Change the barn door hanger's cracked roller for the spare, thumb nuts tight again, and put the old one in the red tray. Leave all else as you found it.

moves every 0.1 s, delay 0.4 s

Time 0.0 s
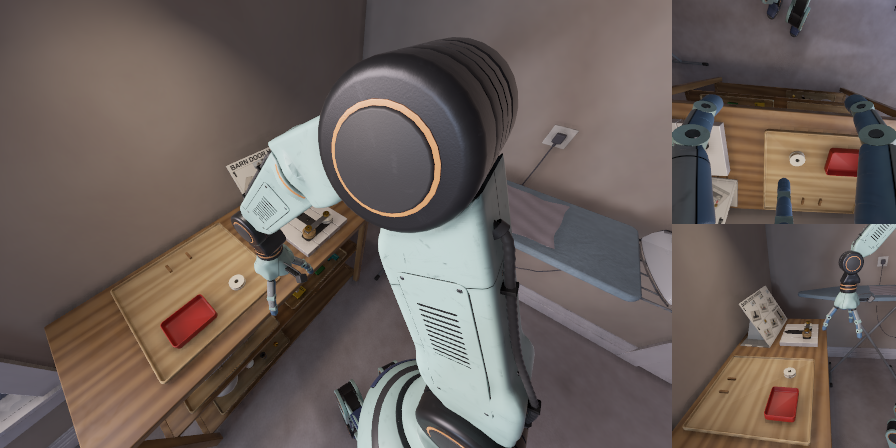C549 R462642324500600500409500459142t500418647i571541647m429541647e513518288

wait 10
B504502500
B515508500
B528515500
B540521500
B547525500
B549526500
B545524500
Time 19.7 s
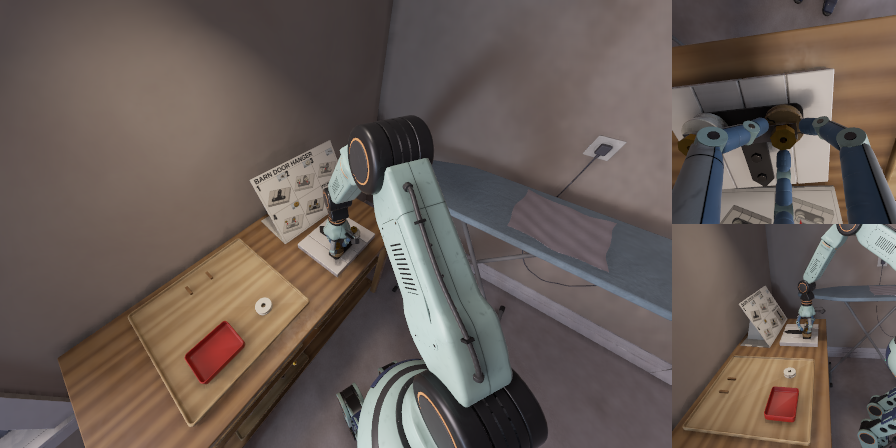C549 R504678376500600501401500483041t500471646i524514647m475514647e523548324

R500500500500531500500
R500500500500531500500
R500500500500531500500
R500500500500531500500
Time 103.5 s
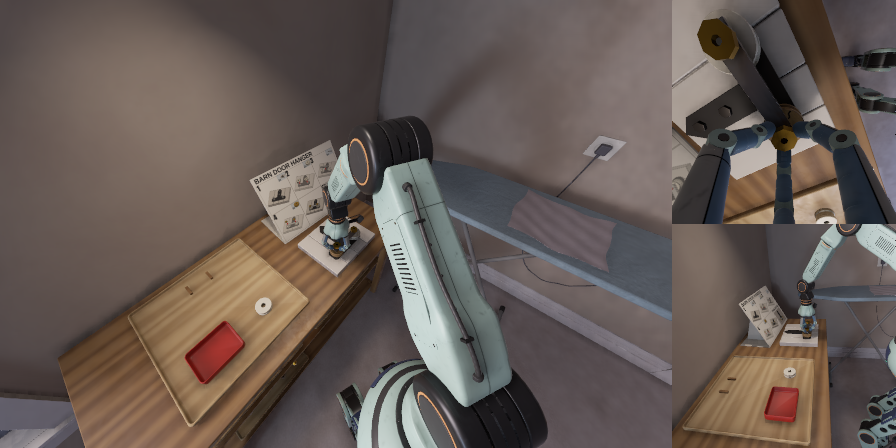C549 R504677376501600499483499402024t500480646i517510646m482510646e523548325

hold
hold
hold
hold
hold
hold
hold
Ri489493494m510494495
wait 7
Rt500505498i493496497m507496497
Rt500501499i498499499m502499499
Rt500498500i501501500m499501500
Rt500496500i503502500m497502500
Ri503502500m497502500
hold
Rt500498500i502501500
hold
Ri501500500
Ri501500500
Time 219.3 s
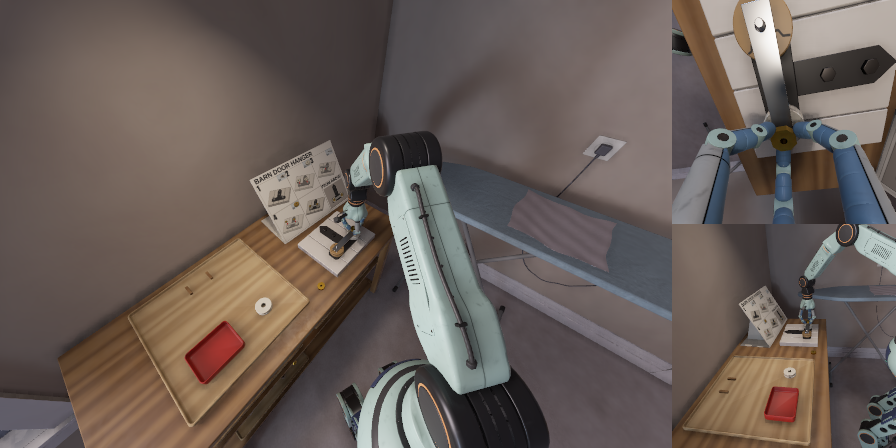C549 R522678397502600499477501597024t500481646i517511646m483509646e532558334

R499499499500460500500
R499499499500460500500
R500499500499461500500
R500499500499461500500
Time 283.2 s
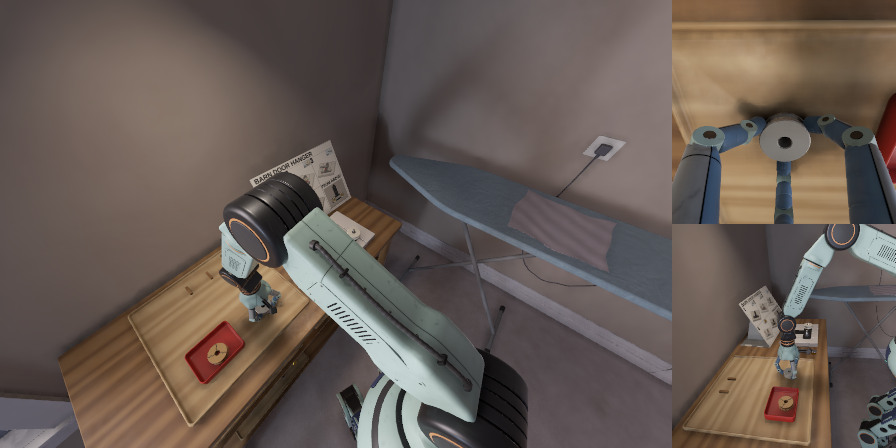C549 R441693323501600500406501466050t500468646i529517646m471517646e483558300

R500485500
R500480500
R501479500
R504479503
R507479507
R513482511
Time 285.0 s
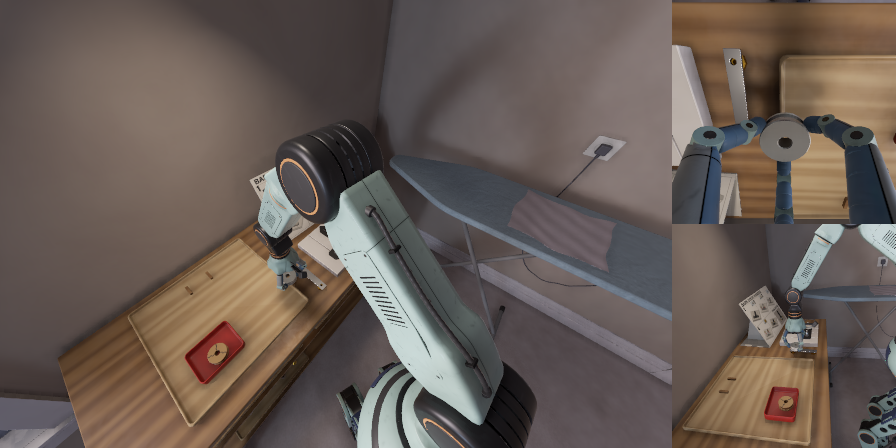C549 R464674342500600500406500466050t500468646i529517646m471517646e501542306

R526496523
R526497523
R525496522
R525496521
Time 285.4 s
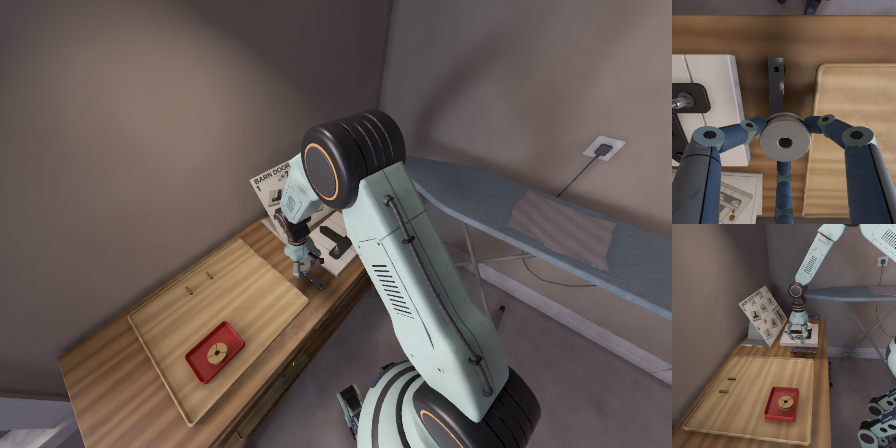C549 R476672352500600500406500466050t500468646i529517646m471517646e508541310

R524496520
R523496520
R522496519
R521498518
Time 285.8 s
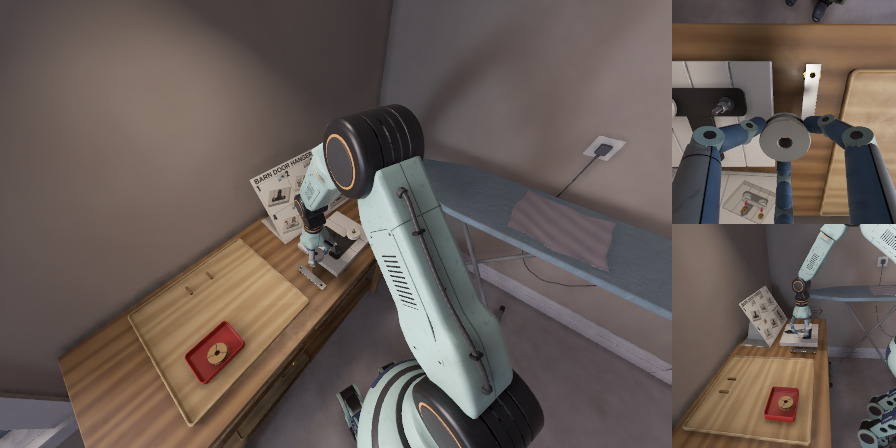C549 R487670362500600500406500466050t500468646i529517646m471517646e514541314

R520499517
R518503515t500512496m516493495
R514507512
R508512507
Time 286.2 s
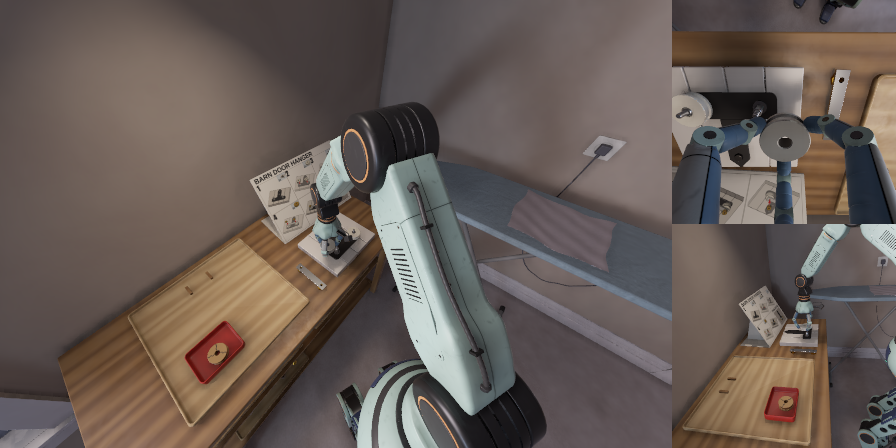C549 R497669371500600500406500466050t500468646i529517646m471517646e520541318

R503514502
R500509500
R500503500
hold
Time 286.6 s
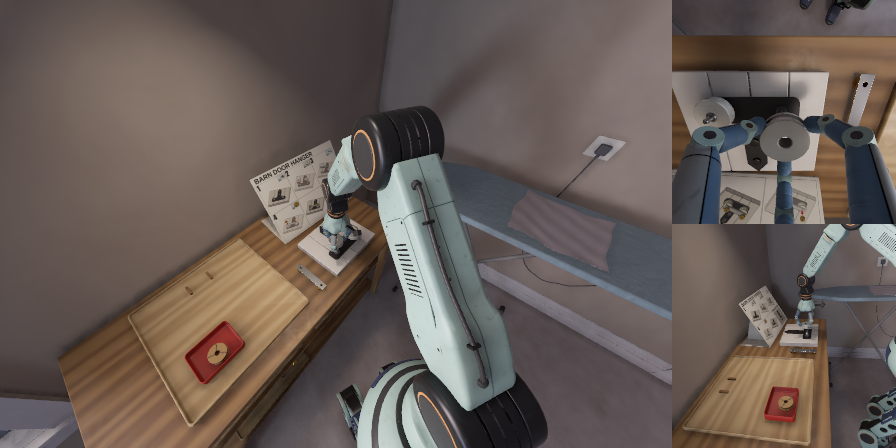C549 R504671377500600500406500466050t500469646i529517646m471517646e524543321

hold
R500501500
R500503500
R500504499
R499505499
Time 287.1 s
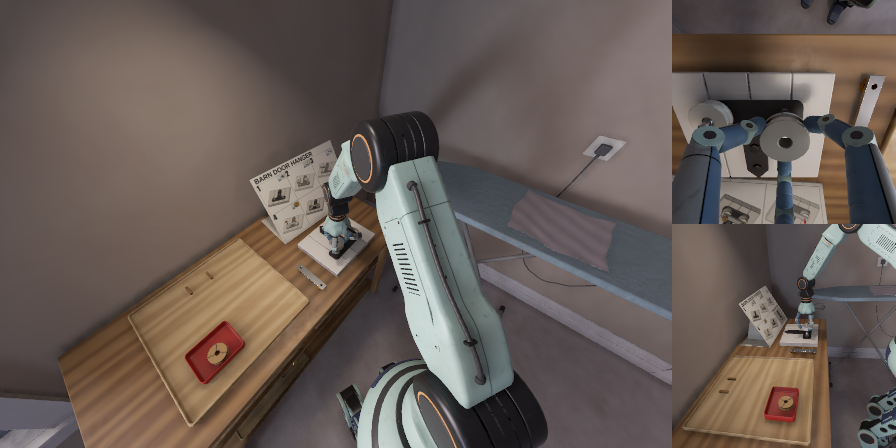C549 R504674377500600500406500466050t500469646i529517646m471517646e523546323

R499505500
R500505500
R500505500
R500506500m515491494
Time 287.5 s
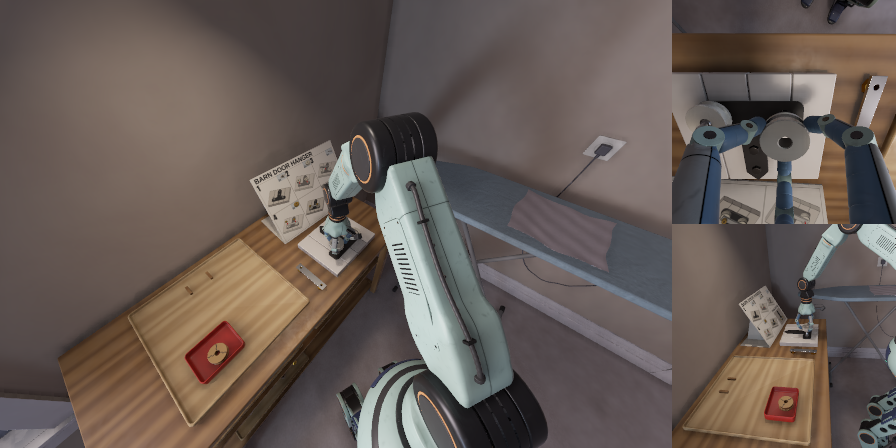C549 R504675377500600500406500466050t500469646i529517646m471517646e523546324

R500505500
R500504500
R500503500
R500503500
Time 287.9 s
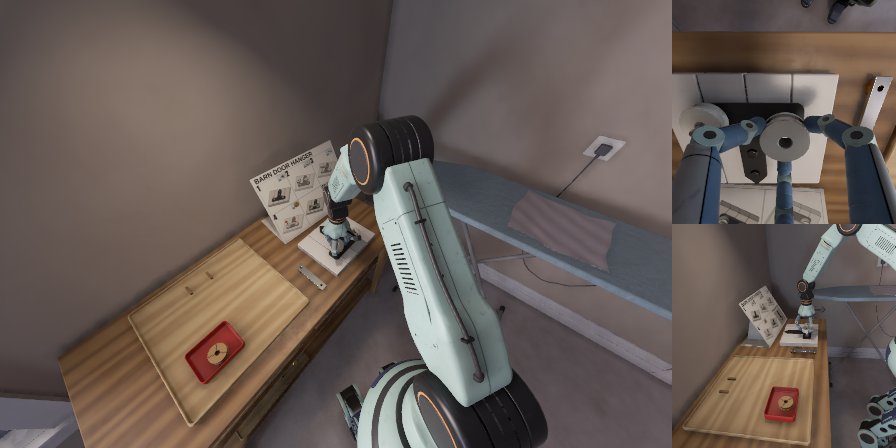C549 R504678377500600500406500466050t500469646i529517646m471517646e523548324

R500503500
R500504500
R500500500
hold
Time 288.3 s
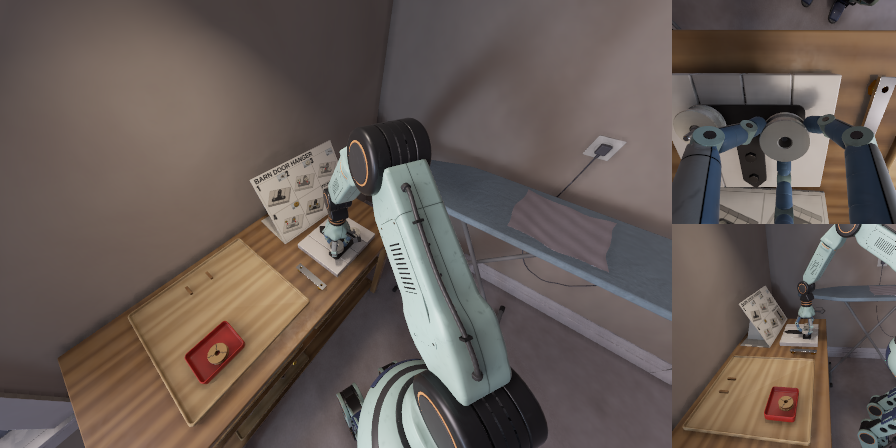C549 R504680377500600500406500466050t500469646i529517646m471517646e522549325

hold
R500500500
hold
hold
hold
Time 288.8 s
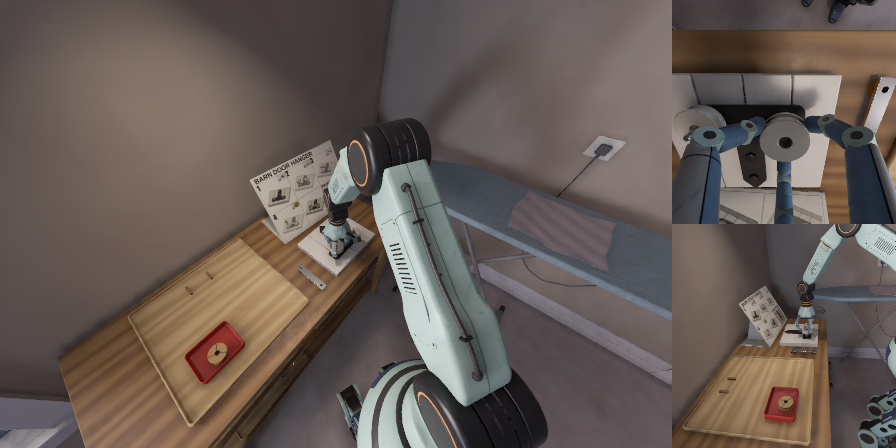C549 R504680377500600500406500466050t500469646i529517646m471517646e522549325

R501500500
hold
R501501500
R500501500
R500502500
R500502500
R500503500
R500504500
R500504500
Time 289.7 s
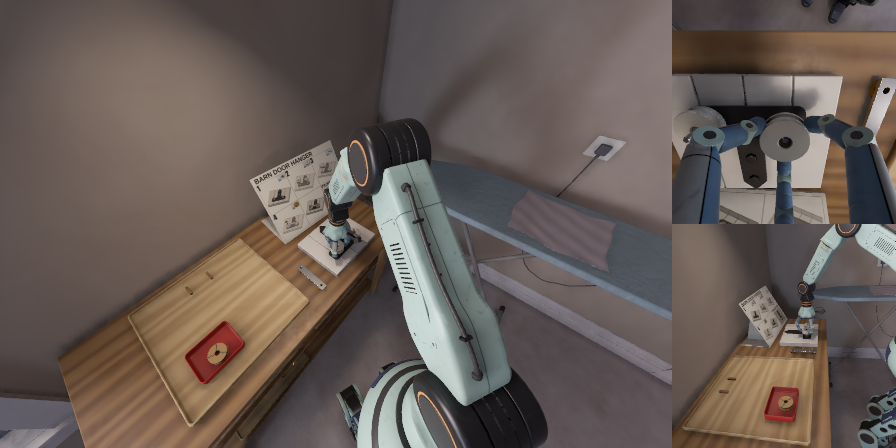C549 R504680377500600500406500466050t500469646i529517646m471517646e523549325

R500504500
R500504500
R500505500
R500505500
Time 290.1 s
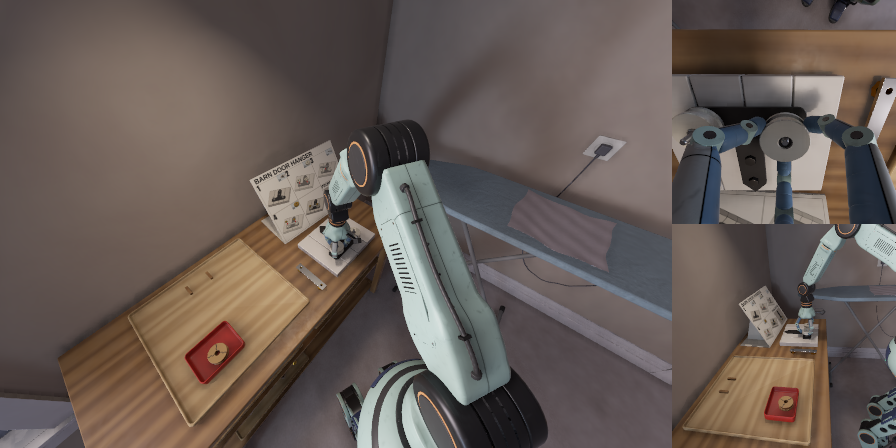C549 R504681377500600500406500466050t500469646i529517646m471517646e522550326

R500504500
R500502500
R500502500
R500502500
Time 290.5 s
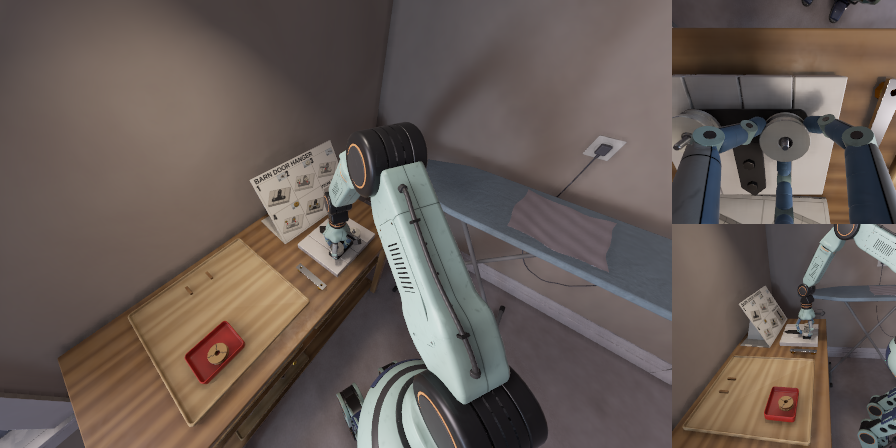C549 R504683377500600500406500466050t500469646i529517646m471517646e522552327

R500503500i483491494m515492495
hold
R500500500
hold
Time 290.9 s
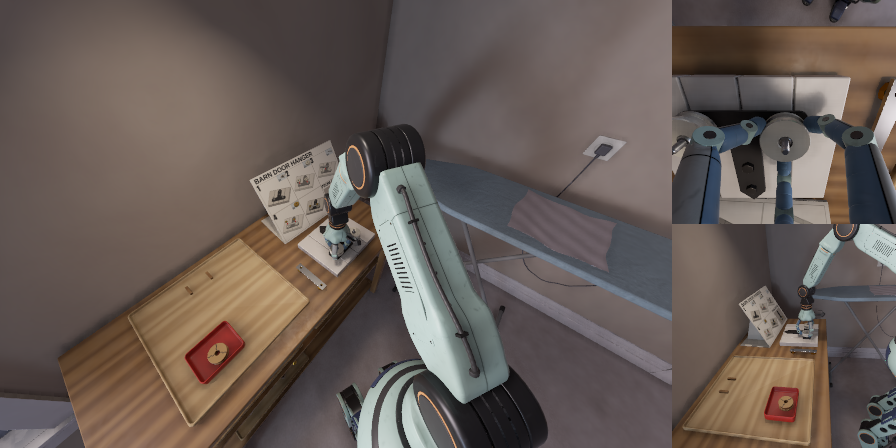C549 R504685377500600500406500466050t500469646i529517646m471517646e522552327

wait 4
Rt500511496i484492494
Rt500505499i492496498m507496498
Rt500499500i500500501m499500500
Rt500498500i502501500m498501500
Rt500496500i504502500m497502500
Rt500493500i505503499m495503500
Rt500493500i505503500m495503500
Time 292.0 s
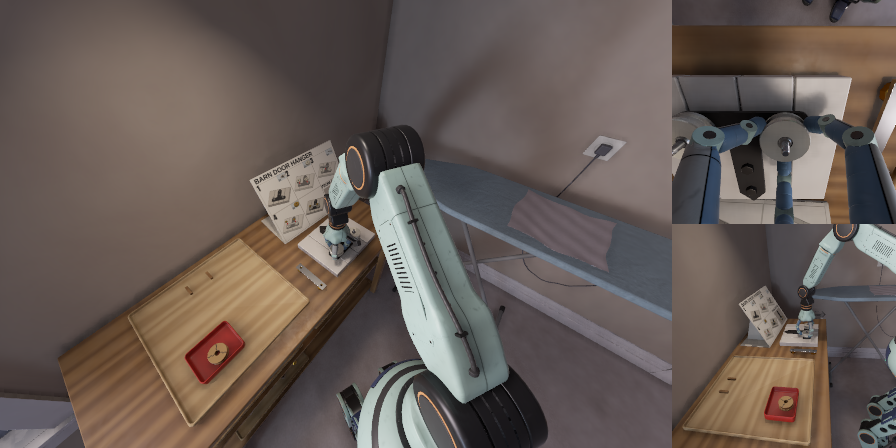C549 R504685377500600500406500466052t500467646i530518647m470518646e522553328

Ri503501500m497501500
Ri501500500
hold
hold
R500496500
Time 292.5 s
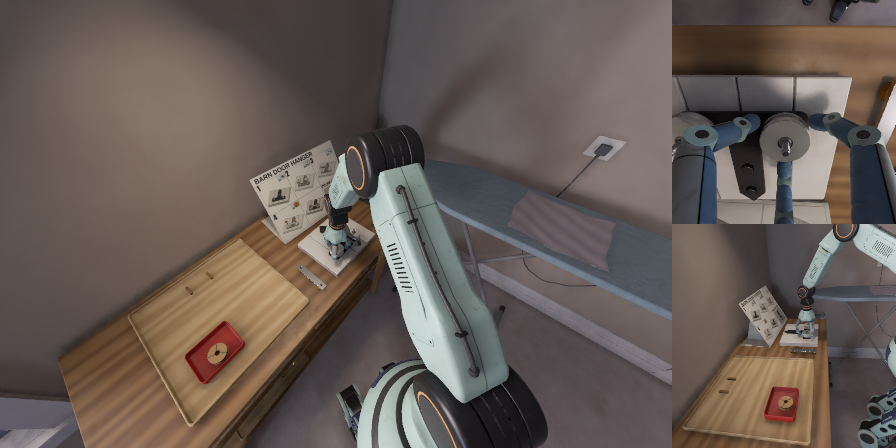C549 R504685377500600500406500466065t500460646i535520646m465520646e522553328

R500492500
R500489500
R500487500
R500486500
R500485500
R499484500499498500500
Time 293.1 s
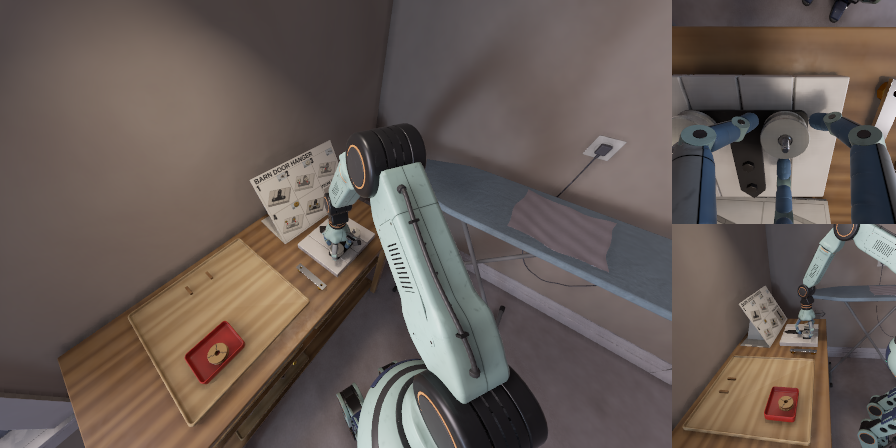C549 R504683377500600500406500466066t500459646i535520646m465520646e522552327

R498485498499497500500i499500500
R495486495500496500500t500504499i494497499m505497499
R492487492500494500500t500503500i497499500m503499500
R489491489500493500500t500504500i496497500m504498500
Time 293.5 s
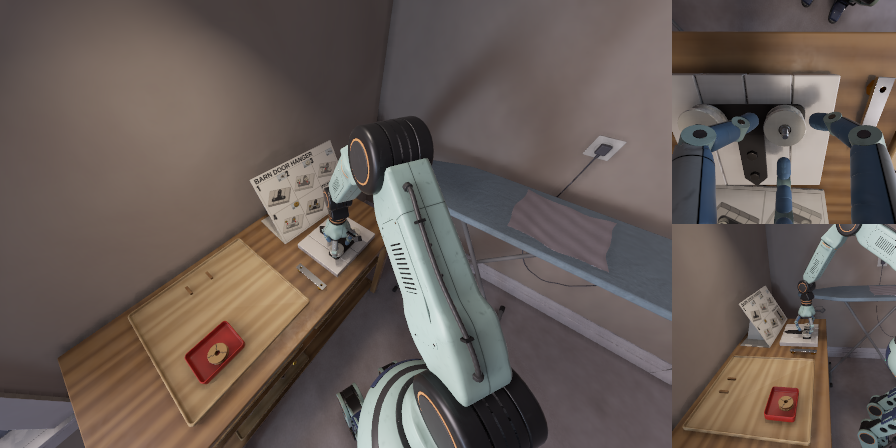C549 R504677377500600500406500466066t500459646i535520646m465520646e523548324

R487496487500494500500t500503501i499499501m502499501
R486500486500494500500t500503500i495497500m504498500
R486500486500493500500t500503500i498499500m502499500
R486501485500493500500t500504499i495497499m504498499
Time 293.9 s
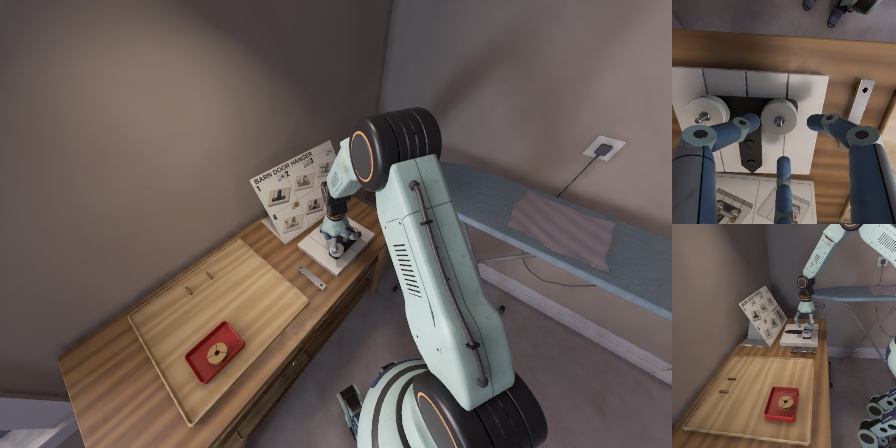C549 R502671375500600500408500460059t500462646i532519646m467518645e523543321

R485502484499493500500t500503500i499500500m502499500
R485502485499493500500t500503500i495497499m504498500
R485502485500493500500t500501501i500500501m501500501
R486502485500493500500t500503499i495497499m504498499
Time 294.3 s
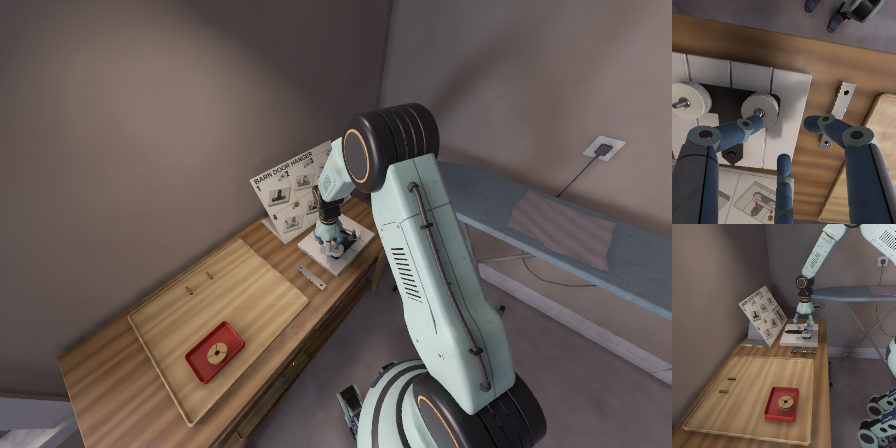C549 R496670369500600500413500451053t500465646i529517646m470517646e520541318

R486502485500493500500t500500501i502501501m499500501
R485502485500493500500t500499500
R485502486500494501500m498501501
R485503487500494501500
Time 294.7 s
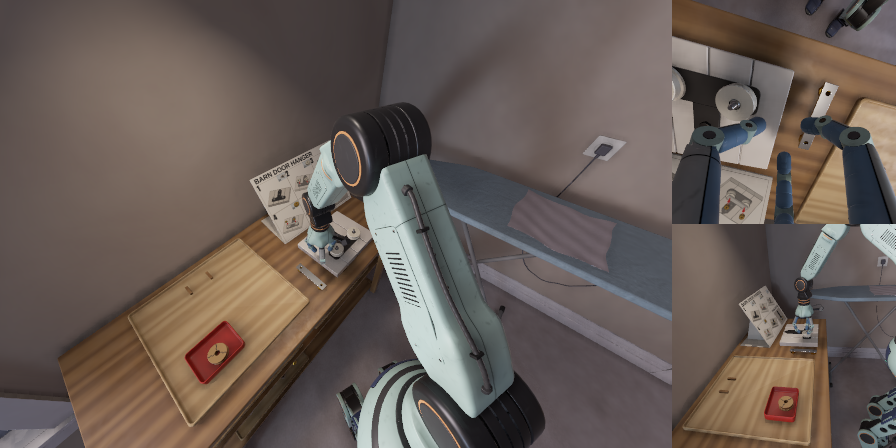C549 R490671362500600500418500442046t500469646i526515646m473516646e516540315

R487505487500493500500
R489509488499493500500
R491512491499494500500
R494514494500495500500
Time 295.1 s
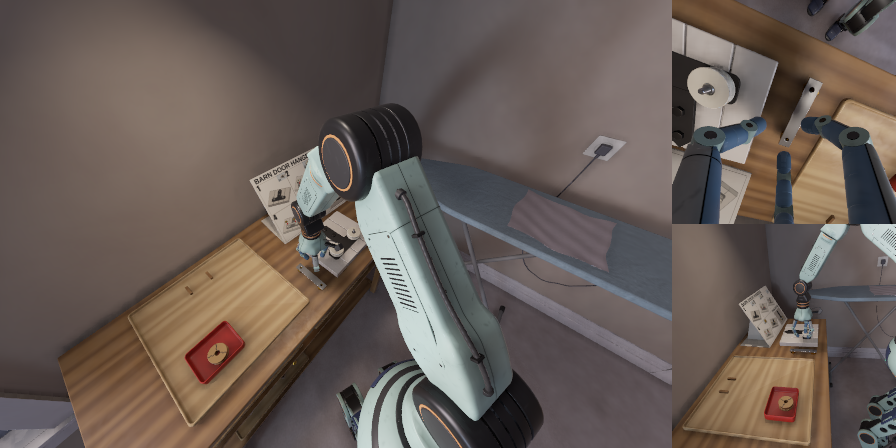C549 R483672356500600500425500434047t500468647i527515647m473516647e513540313

R497515496500496500500
R499516498
R499515499
R500513500
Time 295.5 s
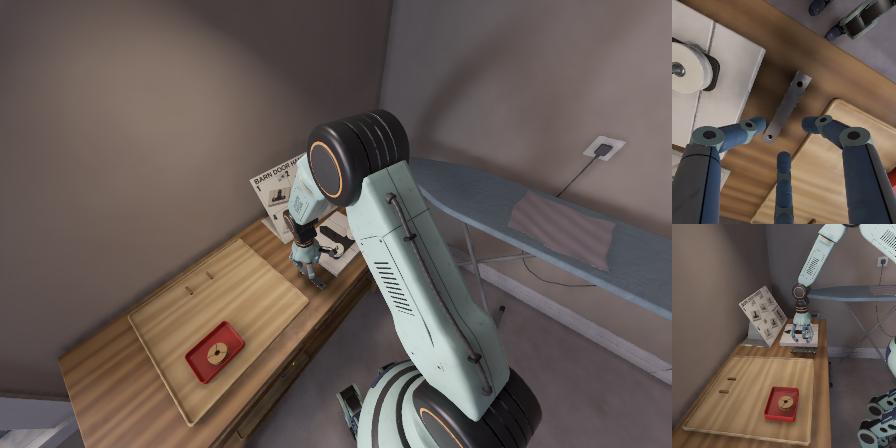C549 R479675351500600499431500427048t500468646i527516647m473516647e509542312

R500513500
R500512500
R500510500
hold
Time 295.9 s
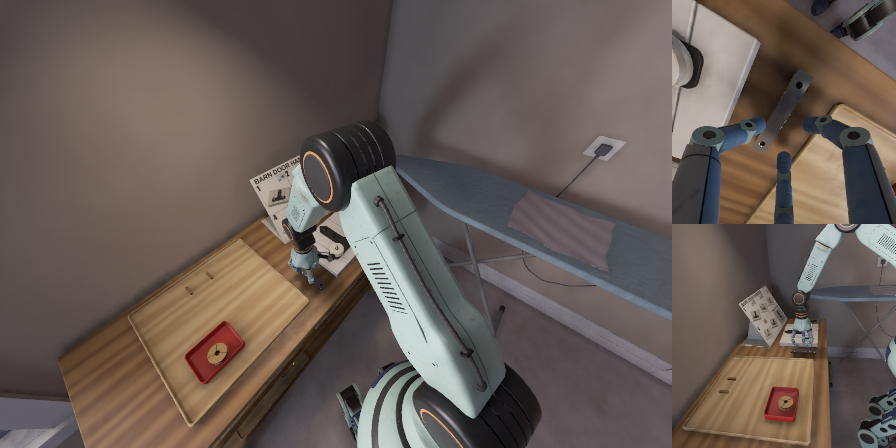C549 R478682350500600499434500425048t500468646i527516647m473516647e506546314

hold
R500500500
hold
R500501500
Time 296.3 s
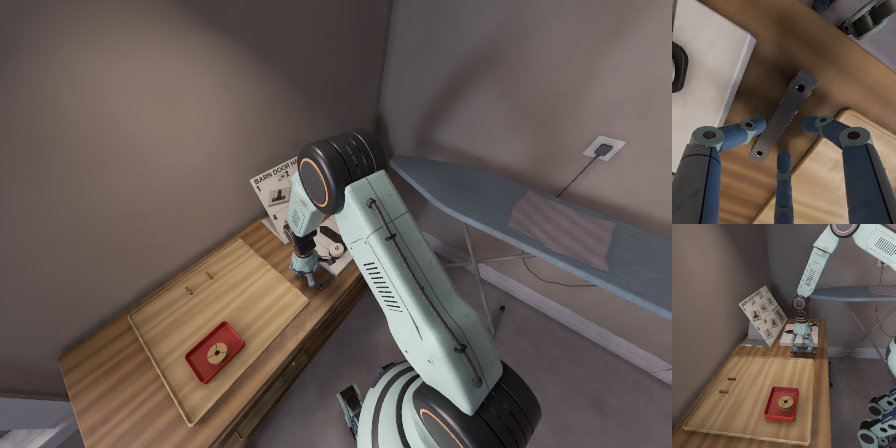C549 R478687349500600499434499425048t500468646i527516647m473516647e505549316

R500503500
R500505501
R501505501501500500500
R501505500
R500506500
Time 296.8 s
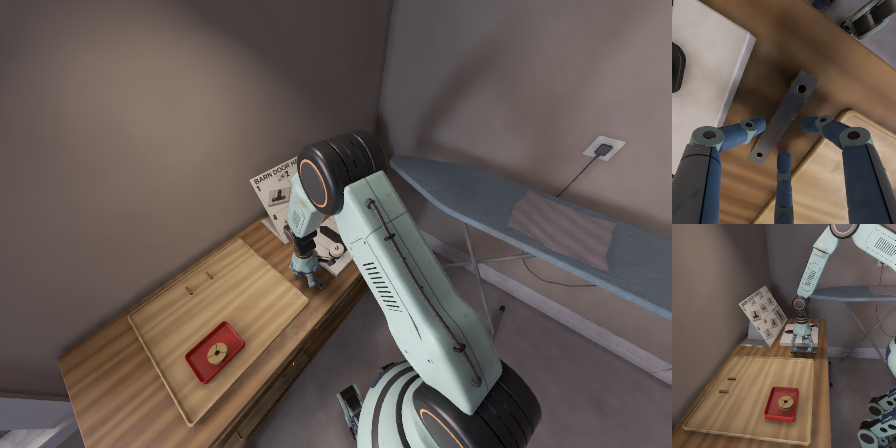C549 R478688350500600499434500425048t500468646i527516647m473516647e505550316

R500506500
R500505500
R500505500
R500505500
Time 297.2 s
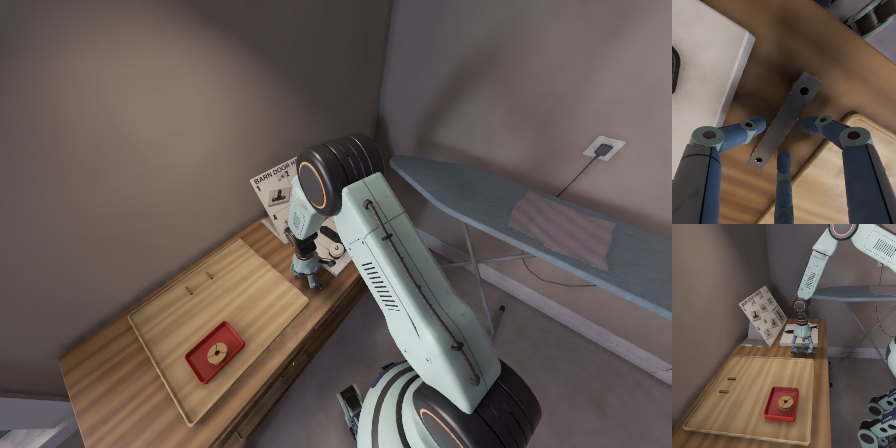C549 R478690350500600500434500425048t500468646i527516647m473516647e504551317

hold
R500501500
hold
hold
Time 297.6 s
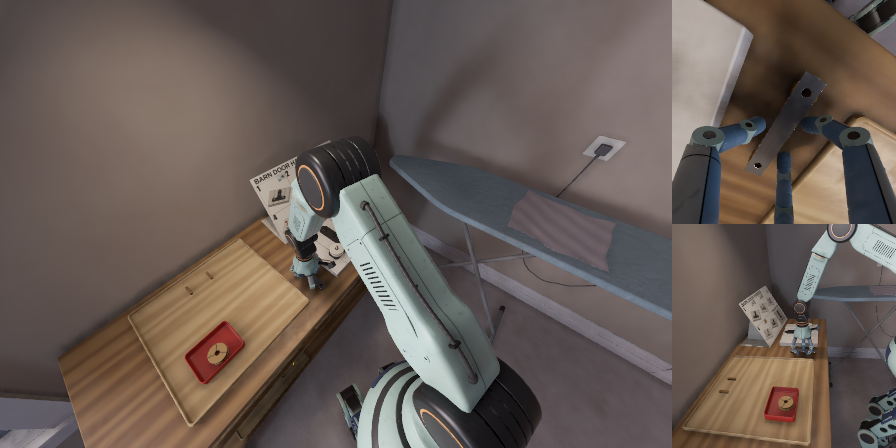C549 R478692350500600500434500425048t500468646i527516647m473516647e504553318

Rt500505500i495497500m505497500
hold
R501500500i495497500
Rt500504500i497498500m503498500
Rt500504499i494497498m506497498
Rt500503500i499499500m502499500
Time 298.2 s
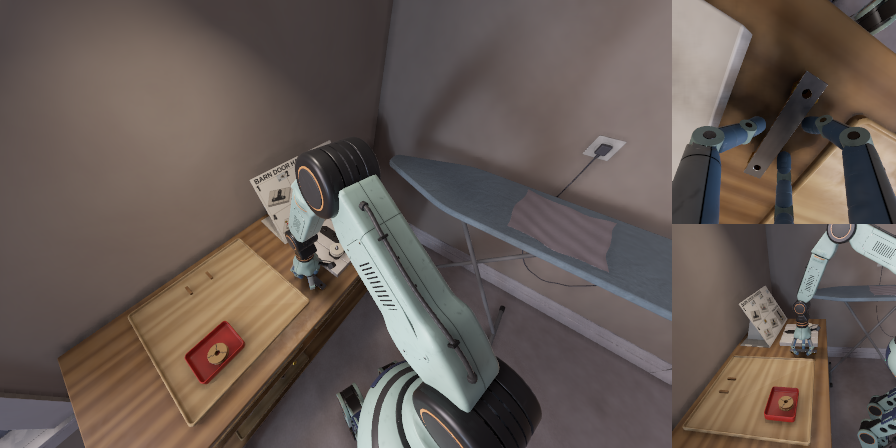C549 R478693350500600500434500425046t500469646i527515647m473515647e503554318

Rt500505498i492495497m507496497
Rt500511496i487492494m513492494
Rt500515493i482489490m517489490
Rt500516493m514490492
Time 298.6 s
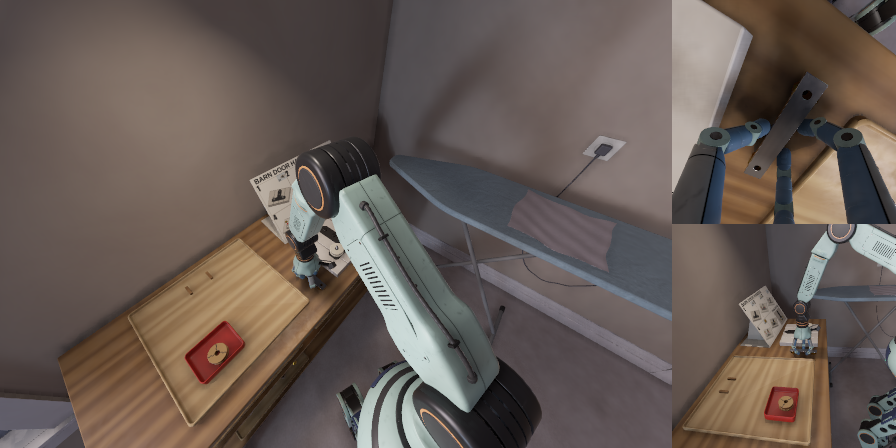C549 R478693350500600500434500425035t500474646i521512647m479512647e504553318

Rt500518492i491489494m509490494
Rt500519492i496489497m504490497
Rt500518492i498489497m503489497
Rt500517493i498488497m502488497
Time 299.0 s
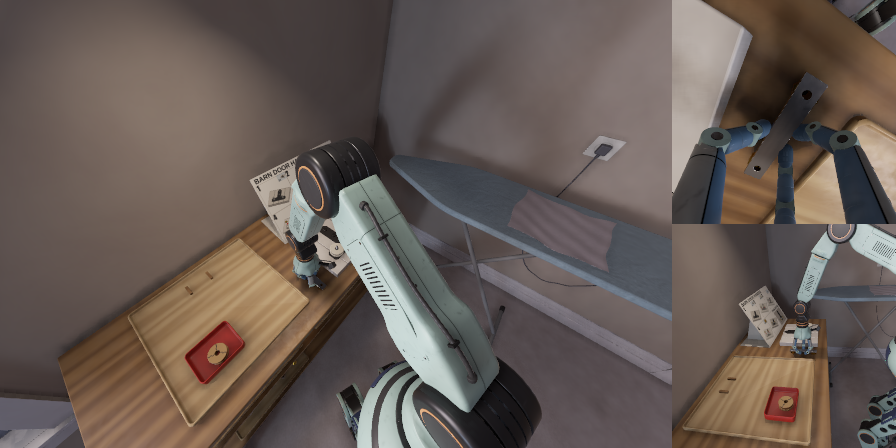C549 R478693350500600500434500425022t500475646i512510643m488510643e504554318

hold
Ri498487496m502487496
hold
Rt500519492i499487497m501488497
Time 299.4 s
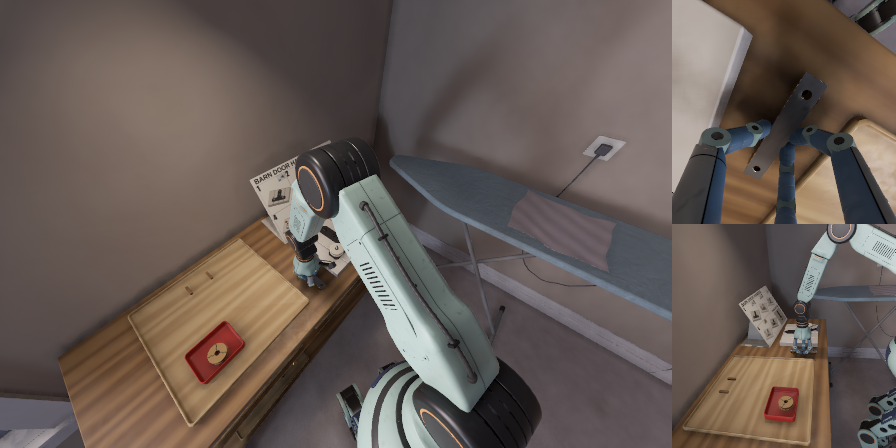C549 R478693350500600500434500425019t500475646i509510643m490510642e504554318

hold
R500499501t500519491i500487497m500488497
R500496501
R500492500i501487497m500488497
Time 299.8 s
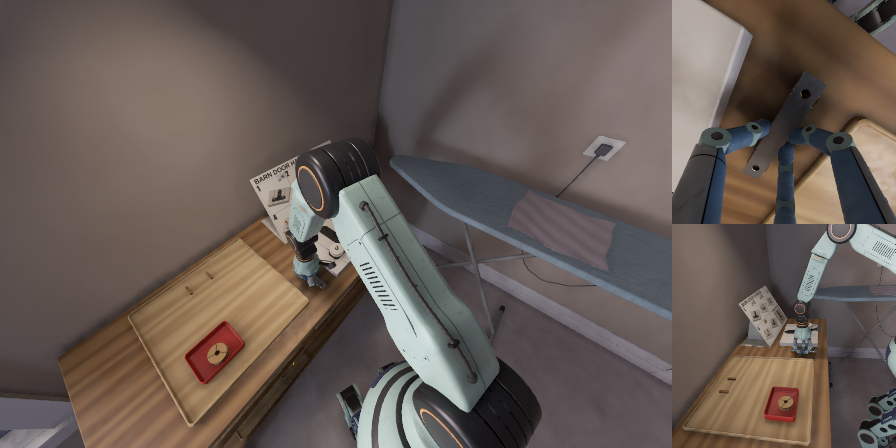C549 R478693350500600500434500425018t500474647i509508643m490508643e504554318

R500489499
R500488500t500520491i502487497m499488498
R500486500t500518493i490492493m510493494
R500486500
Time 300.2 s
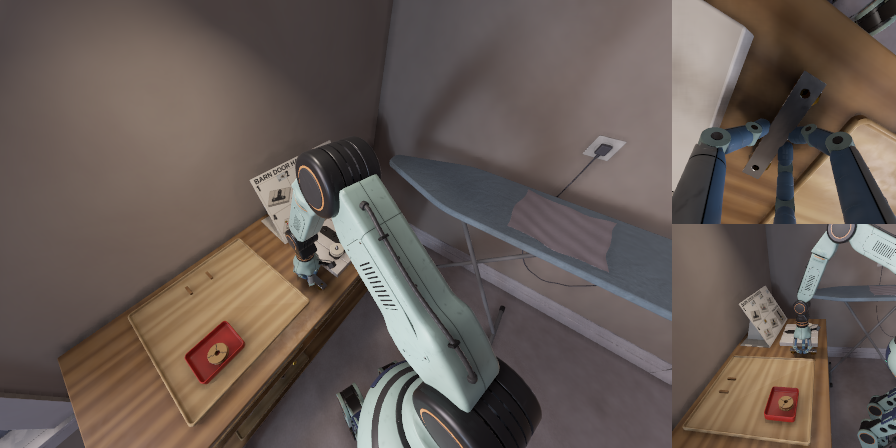C549 R478692350500600500434500425019t500474647i510508643m489508643e504553318

R500485500
R499484501500501499500
R500483501500506499500
R500482501500512499500
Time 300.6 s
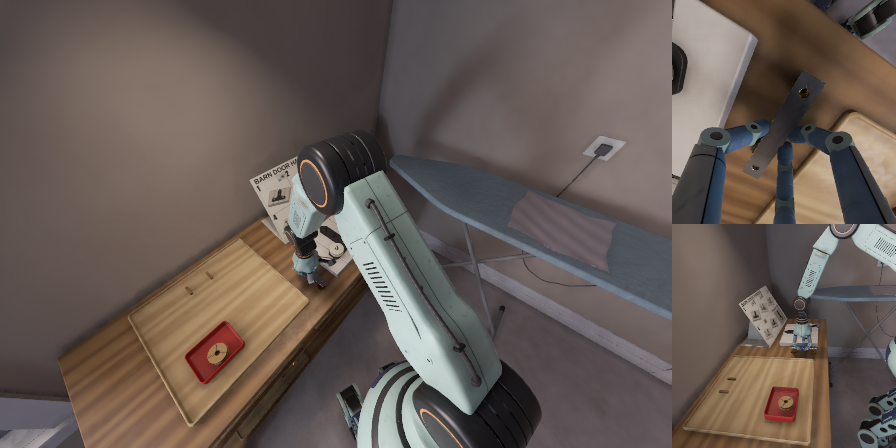C549 R478687350500600500434500425018t500474647i510508643m490508643e505549316

R502482502500514499500
R504483504500515499500
R507485507500515498500
R508487511500516498500
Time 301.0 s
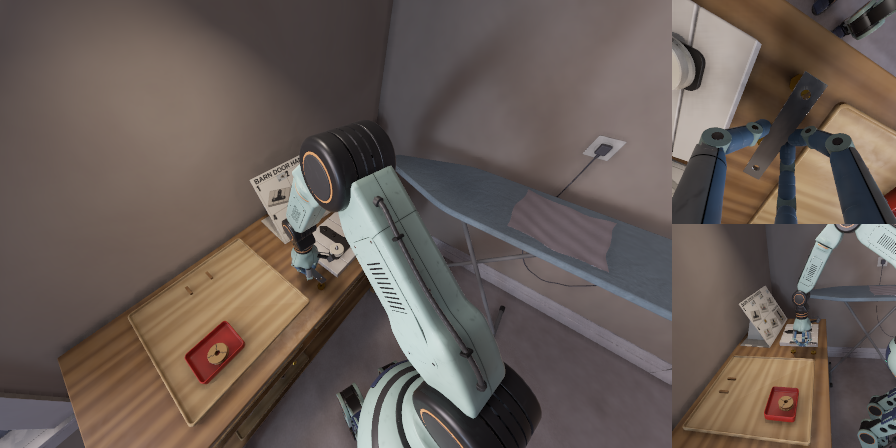C549 R478681350501600500431501427016t500475647i507509642m493509642e507545313

R510491513500516499500
R512494514500516499500
R513497515500516498500
R513499515500517498500
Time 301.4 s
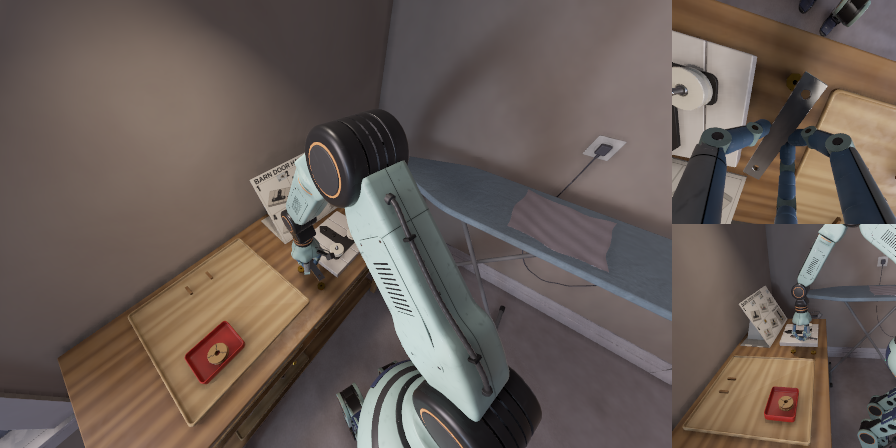C549 R480673352503600500417502444016t500475647i507509642m493509642e510541311

R513500516500517498500
R514500516501517498500
R514500516501517499500
R514499516501517499500
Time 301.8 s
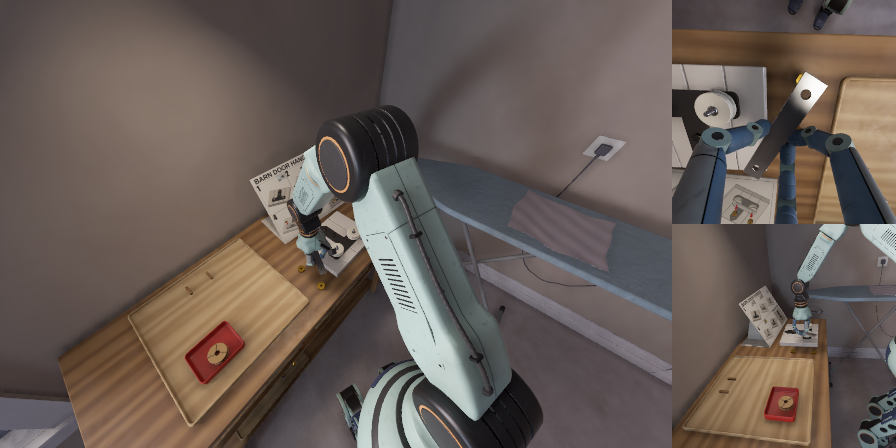C549 R485671358505600499406504466016t500475647i507509642m493509642e512541313

R513499516500517498500
R513500515500516498500
R513500515500516498500
R514500516501516499500
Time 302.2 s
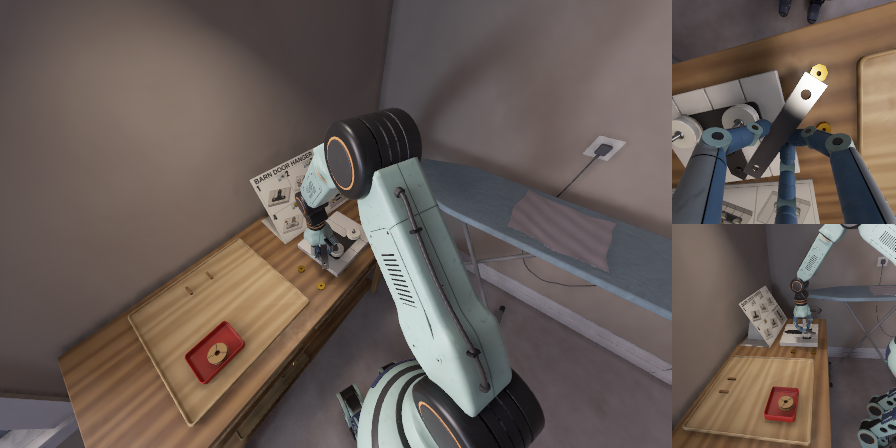C549 R491671365506600498401506491016t500475647i507509642m493509642e515542317

R513500516501516499500
R513500515501516498500
R512500515500515498500
R513500514500515499500
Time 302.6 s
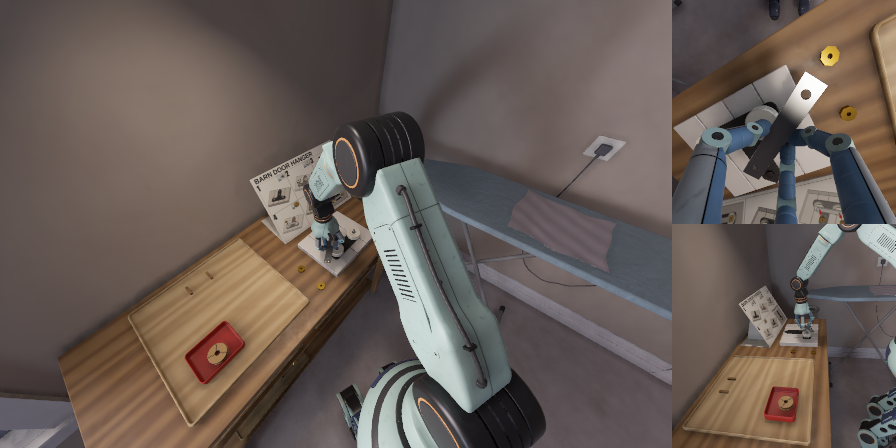C549 R496671372508600496402509516016t500475647i507509642m493509642e518545320

R512500514500515499500
R511500514501514499500
R510501513501513499500
R510501511500512499500
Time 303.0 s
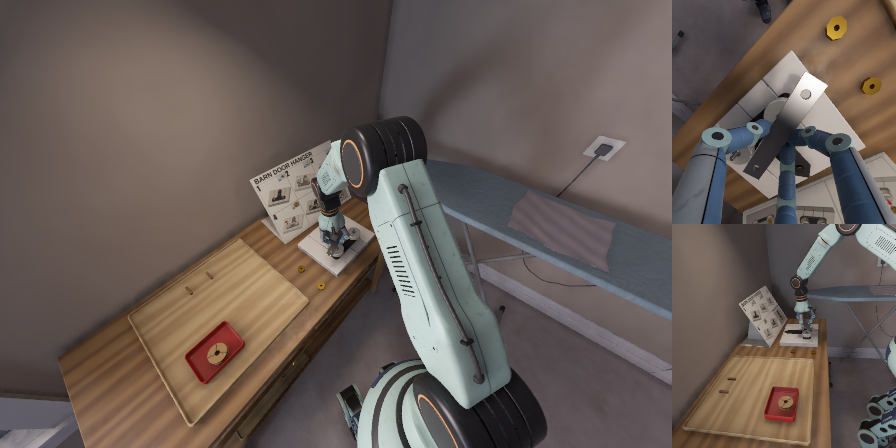C549 R502671378509599495409511539016t500475647i507509642m493509642e520548324

R510502511500508499500
R508504510
R506507507
R504509504
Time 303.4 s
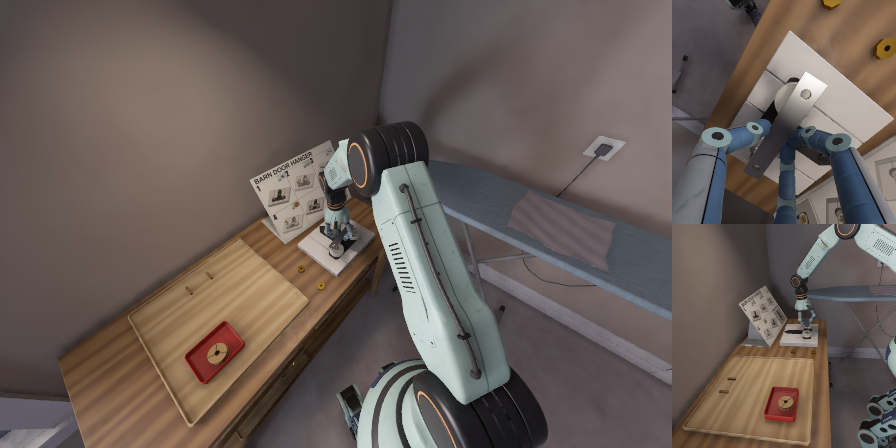C549 R507671384509599493419511558016t500475647i507509642m493509642e523551327

R501509502
R500509500
R500505500
hold
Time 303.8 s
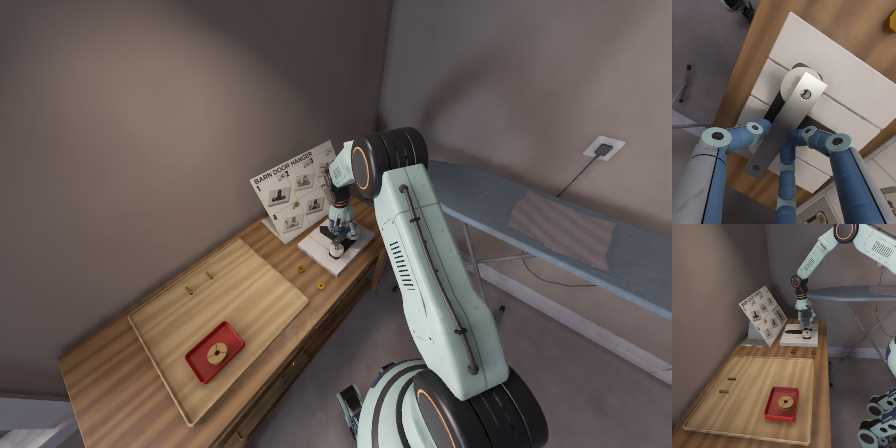C549 R511673388510599492424512563016t500475647i507509642m493509642e524555330

hold
hold
R500500499500501500500
R500501499
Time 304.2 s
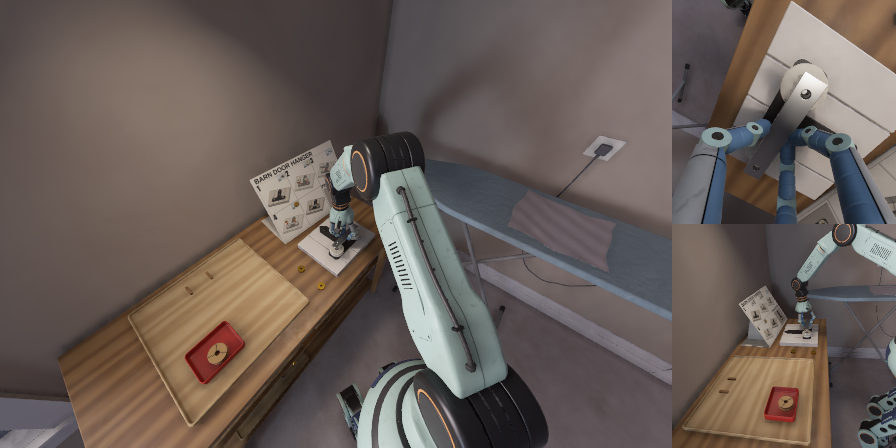C549 R511677389510599493424512563016t500475647i507509642m493509642e524557331

R500502499
R500503500
R500503500500500499500
R501502500
R500502500
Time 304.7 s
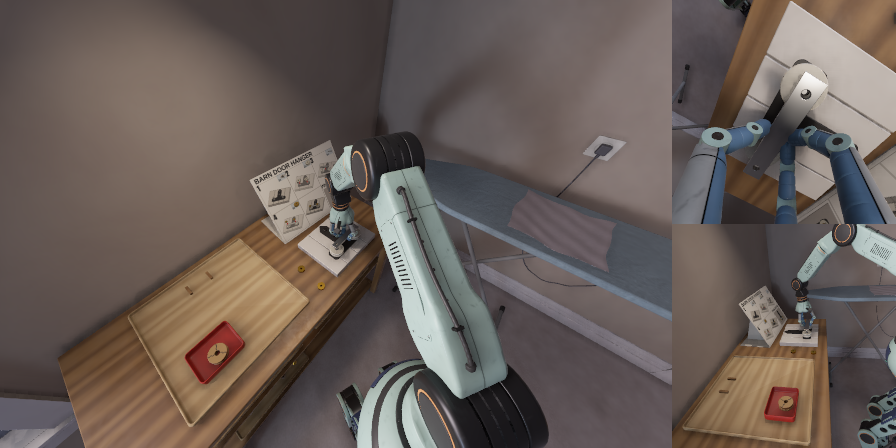C549 R511677388510599493424512564016t500475647i507509642m493509642e524557331

R500502500
R500502500
R500502500
R500502500
